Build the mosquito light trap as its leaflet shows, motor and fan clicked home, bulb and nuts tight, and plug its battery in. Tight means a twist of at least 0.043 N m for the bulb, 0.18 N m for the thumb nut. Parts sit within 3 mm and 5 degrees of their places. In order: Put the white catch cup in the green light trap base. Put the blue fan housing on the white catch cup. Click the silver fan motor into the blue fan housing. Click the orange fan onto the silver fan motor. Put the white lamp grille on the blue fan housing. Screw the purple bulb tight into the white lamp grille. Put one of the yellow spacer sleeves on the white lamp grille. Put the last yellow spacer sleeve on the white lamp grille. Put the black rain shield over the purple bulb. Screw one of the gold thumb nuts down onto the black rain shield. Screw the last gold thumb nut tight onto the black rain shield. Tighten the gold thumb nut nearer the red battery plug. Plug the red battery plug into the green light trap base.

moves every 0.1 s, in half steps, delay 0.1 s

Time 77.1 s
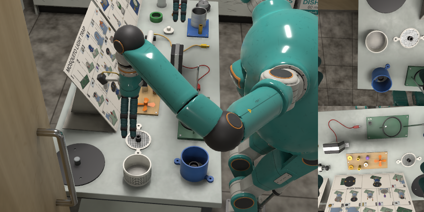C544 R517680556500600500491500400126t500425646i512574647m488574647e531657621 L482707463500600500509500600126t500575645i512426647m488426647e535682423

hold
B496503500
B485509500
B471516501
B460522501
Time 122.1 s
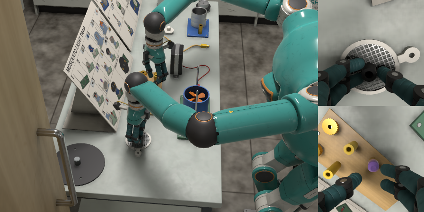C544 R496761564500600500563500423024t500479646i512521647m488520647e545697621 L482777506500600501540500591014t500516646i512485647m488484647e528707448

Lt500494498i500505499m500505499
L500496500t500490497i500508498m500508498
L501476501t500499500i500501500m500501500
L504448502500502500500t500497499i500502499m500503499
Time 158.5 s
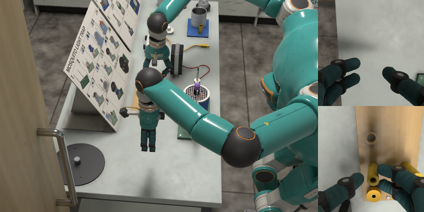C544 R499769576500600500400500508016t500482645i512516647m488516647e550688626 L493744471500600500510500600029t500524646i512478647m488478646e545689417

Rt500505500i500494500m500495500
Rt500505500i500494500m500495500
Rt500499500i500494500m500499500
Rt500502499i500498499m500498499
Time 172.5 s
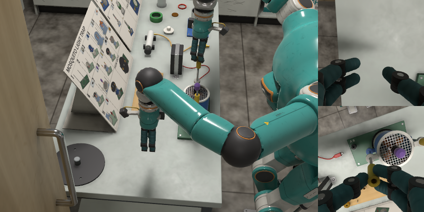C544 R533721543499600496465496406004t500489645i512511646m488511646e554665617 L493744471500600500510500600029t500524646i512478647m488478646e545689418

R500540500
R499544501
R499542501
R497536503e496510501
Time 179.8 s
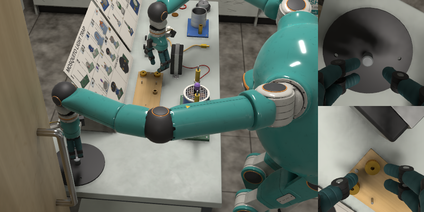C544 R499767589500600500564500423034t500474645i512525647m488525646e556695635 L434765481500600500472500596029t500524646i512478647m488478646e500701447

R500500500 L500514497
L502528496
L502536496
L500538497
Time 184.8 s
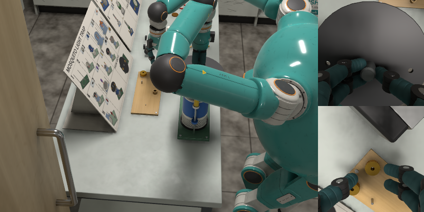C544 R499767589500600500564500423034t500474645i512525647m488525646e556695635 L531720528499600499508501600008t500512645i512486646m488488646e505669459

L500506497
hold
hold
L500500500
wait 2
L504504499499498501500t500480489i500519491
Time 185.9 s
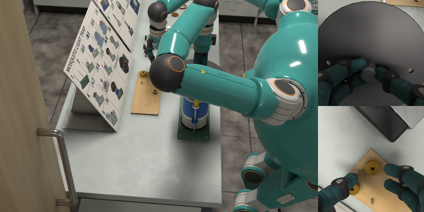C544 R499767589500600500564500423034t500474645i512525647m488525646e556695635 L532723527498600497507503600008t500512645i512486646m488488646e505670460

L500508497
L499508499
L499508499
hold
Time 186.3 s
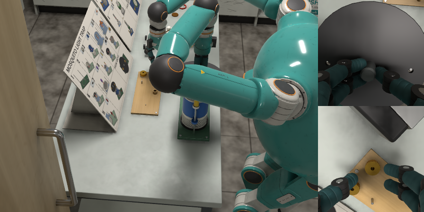C544 R499767589500600500564500423034t500474645i512525647m488525646e556695635 L532725527498600497506504600008t500512645i512486646m488488646e504671460

hold
hold
L500508500
L501514499
L501516499
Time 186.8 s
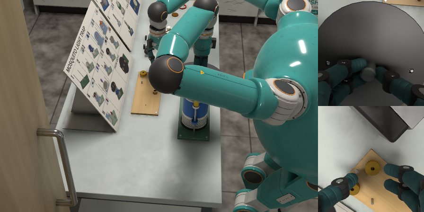C544 R499767589500600500564500423034t500474645i512525647m488525646e556695635 L532726527498600497506504600008t500512645i512486646m488488646e504671460

L500512497
L500508497
hold
hold
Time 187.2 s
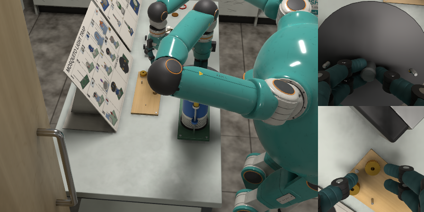C544 R499767590500600500564500423034t500474645i512525647m488525646e556695635 L532729527498600497506503600008t500512645i512486646m488488646e503673460

L500500500
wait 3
R499512499 Lt500482492i500516493m500512495
R497524500 L500502500500498500500t500492497i500507498m500505498
R499532499 Lt500501500i500499500m500499500
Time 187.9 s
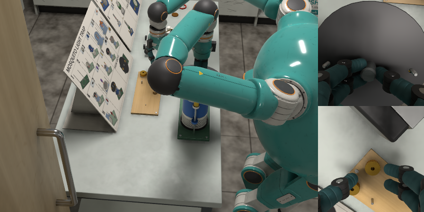C544 R499767589500600500564500423034t500474645i512525647m488525646e556695635 L532728527498600497506504600008t500512645i512486646m488488646e503673460

R499532499 L500498500t500502500i500498500m500498500
R500530500 L499476499t500503500i500497500m500497500
R500522500 L495456491500498500500t500503500i500497500m500496500
R500512500 L482464459501494499500t500508500i500493500m500492500
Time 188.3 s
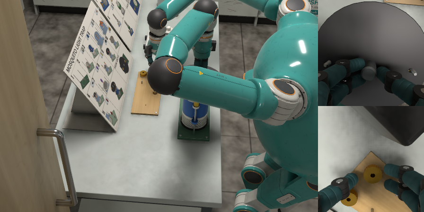C544 R499774589500600500564500423034t500474645i512525647m488525646e555699635 L532727527498600496506504600014t500516645i512483646m488486646e504672460

L466490423501488499500i500495500
L457510404501480499500i500496500
L458522403501474499500e540520383
L458530409500474500500t500501500m500498500
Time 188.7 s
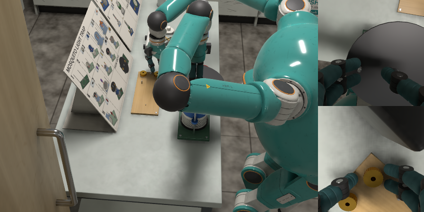C544 R499776589500600500564500423034t500474645i512525647m488525646e555700635 L526723513499600498496502600027t500523645i512478646m488479646e508673443

L457534410500478500500
L455538408500482500500
L454540404500482500500
L457540407501478501500
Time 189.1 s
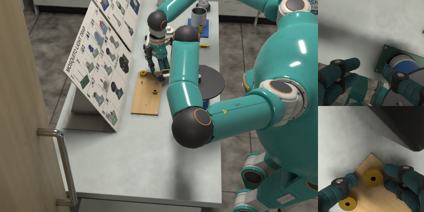C544 R499776589500600500564500423034t500474645i512525647m488525646e555700635 L516730493500600499480501598029t500524645i512477646m488477646e519679420

L460538410501476501500
L462538419501480501500
L464538427500486500500
L475536445500490500500
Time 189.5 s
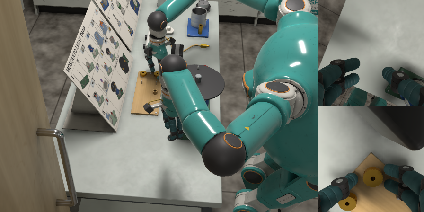C544 R499776589500600500564500423034t500474645i512525647m488525646e555700635 L507739474500600500464500593029t500524645i512477646m488477646e535682405

L486528464
L494518481499498501500
hold
L500500500
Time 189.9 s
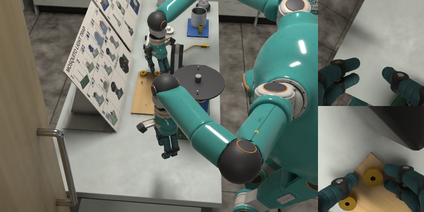C544 R499776589500600500564500423034t500474645i512525647m488525646e555700635 L504745465500600500460500592029t500524645i512477646m488477646e542682401

hold
Ri500499500
Rt500509500i500491500m500491500
R500504497t500512500i500488500m500489500
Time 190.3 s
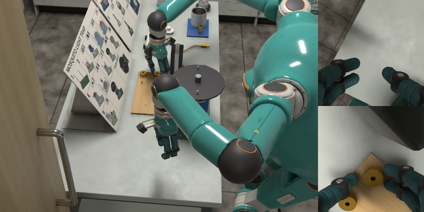C544 R499776589500600500564500423034t500474645i512525647m488525646e555700635 L504745465500600500460500592029t500524645i512477646m488477646e542682401

Rt500512500i500488500m500489500
Rt500501500i500498500m500499500
Rt500504498i500497498m500499499
Rt500508496i500494497m500496498
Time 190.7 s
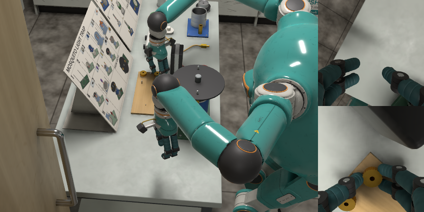C544 R499776589500600500564500423019t500481646i512517648m488517647e555700635 L504745465500600500460500592029t500524645i512477646m488477646e542682401

R500492500t500509496i500493497m500494498
R500478500t500510497i500492498m500493498
R499458499500490500500t500509497i500491497
R503440497500476500500e507464502
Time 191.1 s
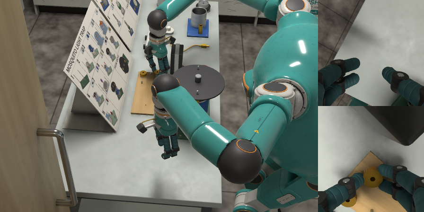C544 R499773589500600500564500423017t500483645i512517647m488517646e555699635 L504745465500600500460500592029t500524645i512477646m488477646e542682401

R508426490500464500500
R512420486500456500500
R520416477500450500500
R524410467500450500500
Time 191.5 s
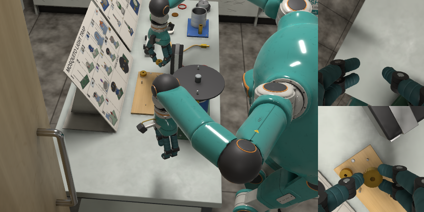C544 R500760587500600500580500441017t500483645i512517647m488517646e557692635 L504745465500600500460500592029t500524645i512477646m488477646e542682401

R528420459501448499500e498462486
R526440458500446497500e497466484
R528456453499442499500
R535460449500442500500
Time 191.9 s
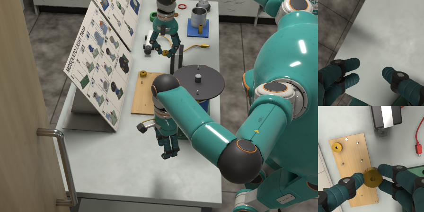C544 R506742578500600500598500481017t500483645i512517647m488517646e557684633 L504745465500600500460500592029t500524645i512477646m488477646e542682401

R544460439500442500500
R550460430499442499500
R555460426499444499500e485474465
R556460425501446499500
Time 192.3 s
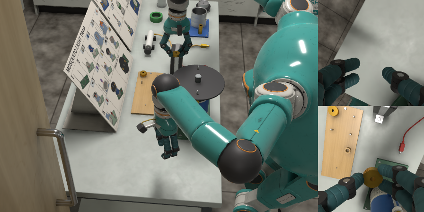C544 R516733564500600500597500525017t500483645i512517647m488517646e555680629 L504745465500600500460500592029t500524645i512477646m488477646e542682401

R555462424500444500500
R549464426499446499500
R543468434499452499500
R535472447500462500500
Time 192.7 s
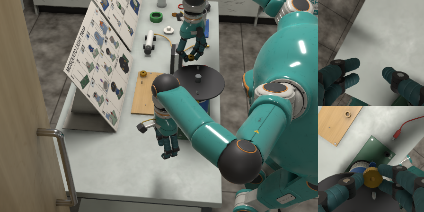C544 R527725548500600500579500561017t500483645i512517647m488517646e551675620 L504745465500600500460500592029t500524645i512477646m488477646e542682401

R526486466500476500500e494484476
R512500484e499490490
R504508496e499500499
R501508499499500499500e497506500
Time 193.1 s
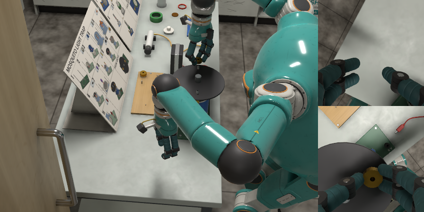C544 R532723542500600501569500572017t500483645i512517647m488517646e549672614 L504745465500600500460500592029t500524645i512477646m488477646e542682401

R501506499
hold
hold
hold
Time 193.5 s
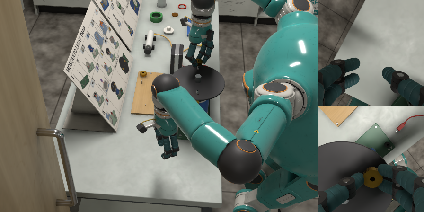C544 R532724542500600500569500572017t500483645i512517647m488517646e549673614 L504745465500600500460500592029t500524645i512477646m488477646e542682401

R500502500
R500506500501500499500
R501510499502500496500
R502510496
R500508497
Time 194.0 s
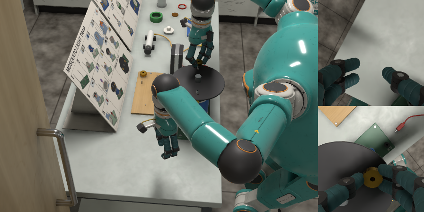C544 R532725542502600501569498572017t500483645i512517647m488517646e548674614 L504745465500600500460500592029t500524645i512477646m488477646e542682401

R501508499
R500508500
R500506500
hold
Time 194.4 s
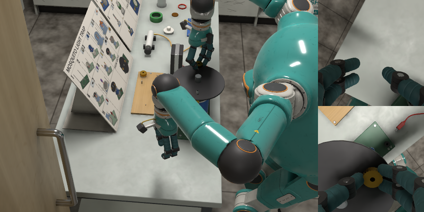C544 R533727541502600501569498572017t500483645i512517646m488517646e548675614 L504745465500600500460500592029t500524645i512477646m488477646e542682401

hold
hold
R501502499t500511496i500490497m500491497
R501506499
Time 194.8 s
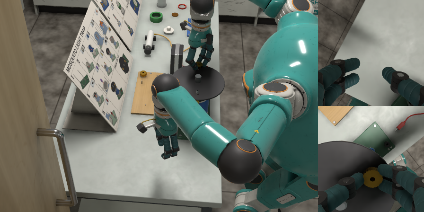C544 R533727541502600501569498572017t500483645i512517646m488517646e547675614 L504745465500600500460500592029t500524645i512477646m488477646e542682401

R501508499
R501508499500504500500t500512495i500489496
R500506500500520500500
R500502500500540500500
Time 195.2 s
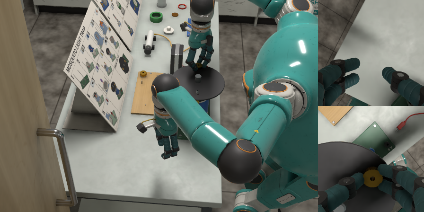C544 R533729541502600501570498572016t500483645i512517647m488516646e547675614 L504745465500600500460500592029t500524645i512477646m488477646e542682401

R501502501500572500500e511478503
R501502501500600500500
R501502501500612500500
R500502500500614500500e515472502
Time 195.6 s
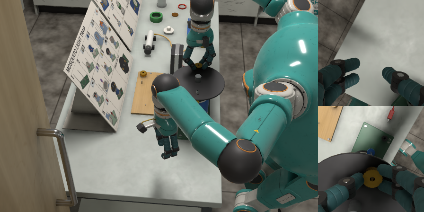C544 R532729542502600500595498530016t500483645i512517646m488516646e549672614 L504745465500600500460500592029t500524645i512477646m488477646e542682401

R500502500500614500500
R501502501500614500500e517468498
R501500501500614500500
R501500501500616500500e520464495
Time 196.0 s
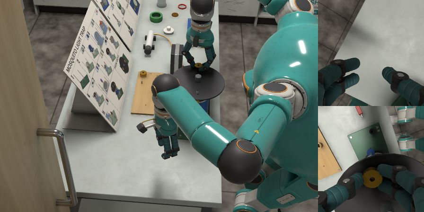C544 R532729542501600499586499450016t500483645i512516646m488516646e552666615 L504745465500600500460500592029t500524645i512477646m488477646e542682401

R503500500500614500500
R504500502500612500500e520464490
R503500500500614500500
R504500499500614500500e521462484
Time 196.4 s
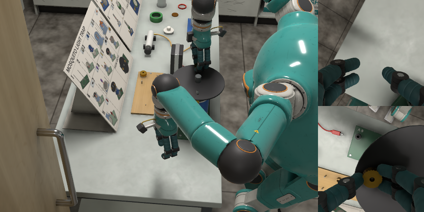C544 R533729542499600499520499402016t500483645i512516646m488516646e557658613 L504745465500600500460500592029t500524645i512477646m488477646e542682401

R504500499500612500500
R504500499500614500500
R504500499500614500500e511482488
R504500499500612500500e505492493
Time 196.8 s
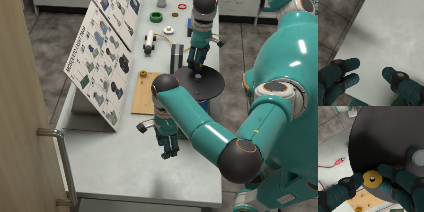C544 R533729542498600499448499414016t500483645i512516646m488516646e561651610 L504745465500600500460500592029t500524645i512477646m488477646e542682401

R503502497500612500500e500496494
R503502497500612500500e497500494
R502502496500614500500e495502494
R502502496500614500500e498498491
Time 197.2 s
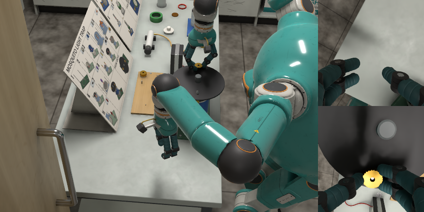C544 R533729542498600501400498491016t500483645i512516646m488516646e561650608 L504745465500600500460500592029t500524645i512477646m488477646e542682401

R502502496500612500500e496500493
R500502494500612500500e492506497
R499502496500614500500e495502494
R497502497500612500500
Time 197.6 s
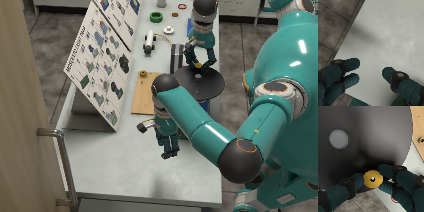C544 R533729542500600502427498568016t500483645i512517646m488517646e560650607 L504745465500600500460500592029t500524645i512477646m488477646e542682401

R497500497500612500500
R499500499500606500500
R499502499500566500500e515480484
R499502499500526500500
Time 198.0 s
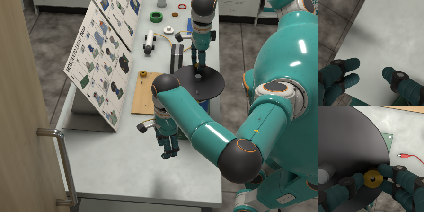C544 R533729541501600502499498600016t500483645i512517646m488516646e562646604 L504745465500600500460500592029t500524645i512477646m488477646e542682401

hold
hold
Rt500508497i500492498m500493498
R500500500500496500500t500503499i500497499m500498499
R500500500499490501500t500499500i500501500m500501500
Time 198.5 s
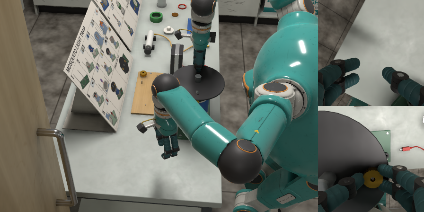C544 R533729541501600502511498599016t500483645i512517646m488516646e564645603 L504745465500600500460500592029t500524645i512477646m488477646e542682401

R500498500497478503500t500498500i500502500m500502500
R503498500497444503500t500497500i500503500m500503500
R503500500499408501500t500496500i500504500m500504500
R501500501500390500500t500494500i500505499m500506500e479532522
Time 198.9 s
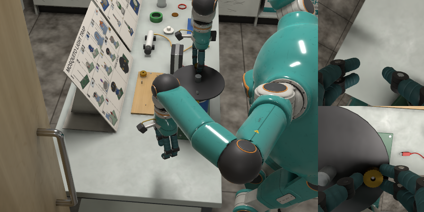C544 R533728541500600500490500600021t500481645i512520647m488519646e563647606 L504745465500600500460500592029t500524645i512477646m488477646e542682401

R501500501501386499500
R501500501501388499500i500502500m500503500
R500502503500388500500e481534517
R500500503499386499500
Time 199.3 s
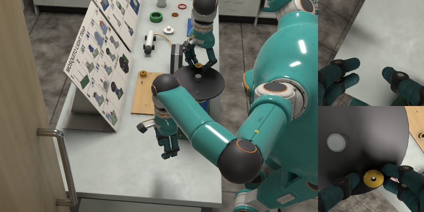C544 R534729541500600501420500560032t500475645i512524646m488524646e558654610 L504745465500600500460500592029t500524645i512477646m488477646e542682401

R501500501499386499500
R499502501500388500500e485530511
R499500501500386500500
R499500501500388500500t500499500
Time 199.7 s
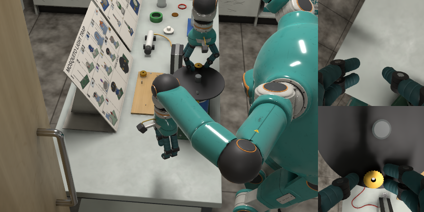C544 R534729542500600500402500481032t500475645i512524647m488524646e554661613 L504745465500600500460500592029t500524645i512477646m488477646e542682401

R499500501500388500500e484532506
R500500500500386500500
R499500499500388500500e487526501
R499502499501386499500
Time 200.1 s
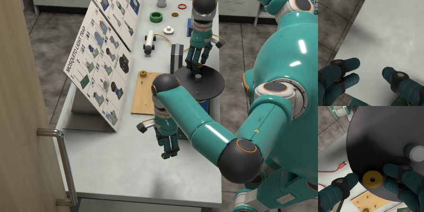C544 R533728542500600500440500420033t500474645i512524647m488524646e551668615 L504745465500600500460500592029t500524645i512477646m488477646e542682401

R499498499501386501500
R499498499500388500500e487528501
R499502499500388500500
R499502499500388500500e488526495
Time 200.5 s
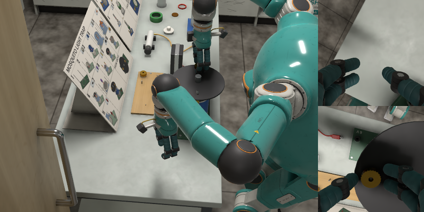C544 R533728542500600500530500405033t500474645i512524647m488524646e548675615 L504745465500600500460500592029t500524645i512477646m488477646e542682401

R499502499500386500500
R499498499500386500500
R500500500500386500500e490524495
R501500499500388500500
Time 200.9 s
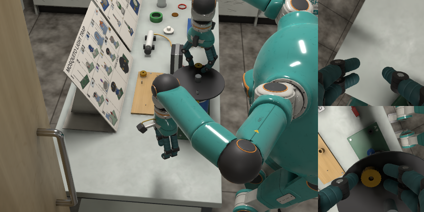C544 R533728542500600500591500459033t500474645i512524647m488524646e546681615 L504745465500600500460500592029t500524645i512477646m488477646e542682401

R501502499501388501500
R501500499501386501500e497502494
R501500499501386499500e501492499
R501498499500388500500
